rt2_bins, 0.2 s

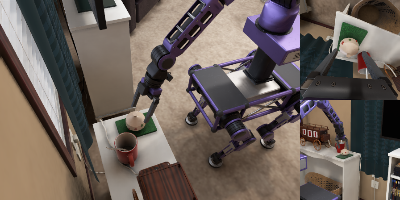R 699 158 88, 38 9 -92, -23 97 0, 80. Camera 858 697 825, -22 -60 -76, -94 34 0

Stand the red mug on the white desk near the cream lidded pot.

0 136 142 146 131 118 143 0
